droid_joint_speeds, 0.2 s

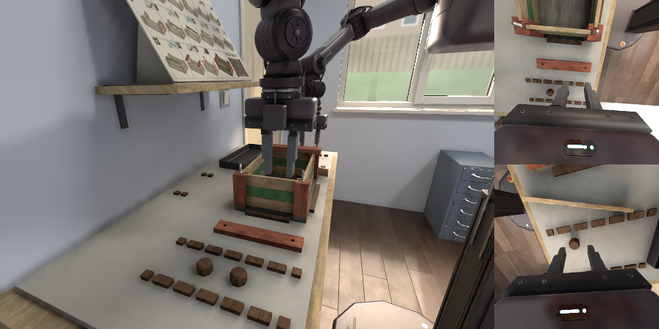R joints 83 34 -118 97 -59 -10 63, 427 -155 81, 0 0 -100, 100 -2 0, 42. L joints 85 76 -104 116 -73 -10 44, 376 334 175, 1 0 -100, -100 -8 0, 30. Torso joints 944. Camera 251 702 323, 43 -83 -34, -89 -45 -3

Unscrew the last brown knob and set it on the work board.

[-0.01, -0.05, 0.22, -0.03, -0.21, 0.01, 0.69, 0.62, 0.00, 0.00, 0.00, 0.00, 0.00, 0.00, 0.00, 0.73, 0.001]
